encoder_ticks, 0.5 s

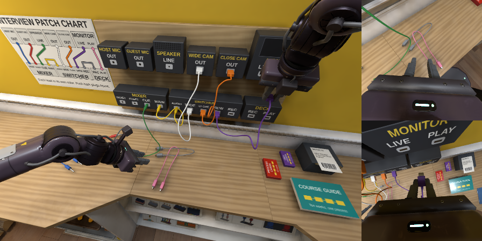R joints 152 49 -128 111 -81 16 -17, 507 -286 385, 38 -14 -91, -34 -94 0, 19. L joints 70 67 -86 121 -43 -9 79, 474 126 131, 35 -51 -79, -82 -57 0, 30. Torso joints 741. Base. Head -2 44. Camera 137 -3 656, 72 -3 -70, -4 -100 0
3774,2600,591,3308,1122,2228,1849,19,2848,2813,1073,3420,1559,1947,2949,30,741,0,0,2048,2021,2548

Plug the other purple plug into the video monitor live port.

3766,2530,597,3182,1143,2291,1721,0,2847,2813,1073,3420,1561,1946,2948,30,742,0,0,2048,2021,2549
